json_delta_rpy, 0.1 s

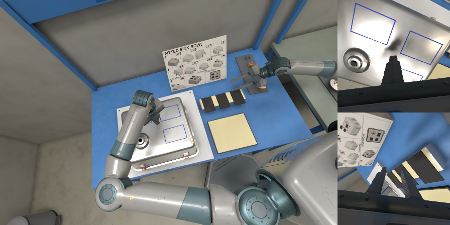R 562 -188 105, 41 59 -69, -81 -11 -58, 44. L 558 359 222, 0 0 -100, 24 -97 0, 0. Base. Camera 221 351 1018, 40 -9 -91, -49 -86 -13

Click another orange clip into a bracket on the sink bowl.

{"right": {"position": {"x": 8.5, "y": -20.4, "z": -3.4}, "rotation": {"roll": 1.4, "pitch": 3.1, "yaw": -5.1}}}
